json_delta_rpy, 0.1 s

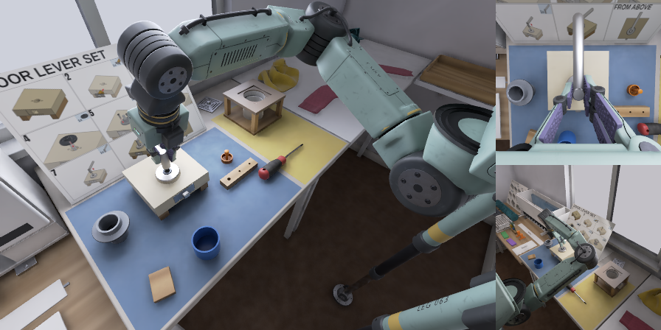R 669 284 138, 35 0 -94, -1 -100 0, 17. Base. Camera 302 421 504, 44 -50 -75, -72 -69 4

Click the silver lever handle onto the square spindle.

{"arm": {"position": {"x": 1.4, "y": 0.1, "z": 1.0}, "grip": 0.00}}
